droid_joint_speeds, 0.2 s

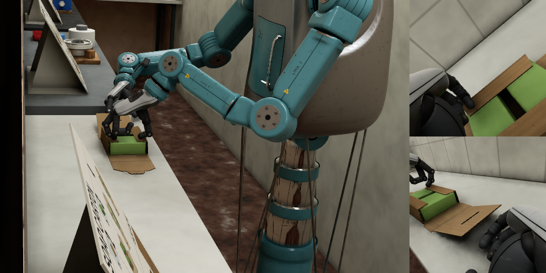R joints 19 36 -15 72 97 -69 -21, 434 -239 7, -35 68 -64, 91 42 -4, 20, tips 17 22 107, 17 72 107, 6 44 74. L joints 29 7 -45 99 -1 -83 48, 483 28 36, 0 -8 -100, -100 -1 0, 34, tips 17 -13 109, 15 -80 110, 6 -43 75. Torso joints 370. Camera 749 1558 549, -28 -91 -30, -96 27 8

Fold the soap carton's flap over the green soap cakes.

[0.00, 0.00, 0.00, 0.00, 0.00, 0.00, 0.00, 0.79, 0.000, 0.000, 0.000, 0.000, 0.000, 0.000, 0.000, 0.000, 0.000, 0.00, 0.00, 0.00, 0.00, 0.00, 0.00, 0.00, 0.64, 0.000, 0.000, 0.000, 0.000, 0.000, 0.000, 0.000, 0.000, 0.000, 0.000]
